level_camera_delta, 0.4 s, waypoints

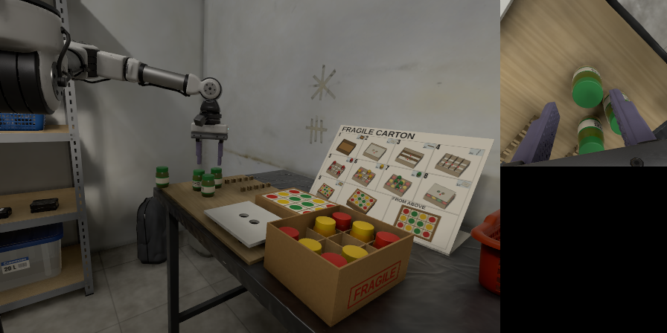R -123 171 801, 0 100 0, -100 0 -2, 54. Base. Camera 302, 1 22 98, 100 -6 0

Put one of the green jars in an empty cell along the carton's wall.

R497546507500499500500
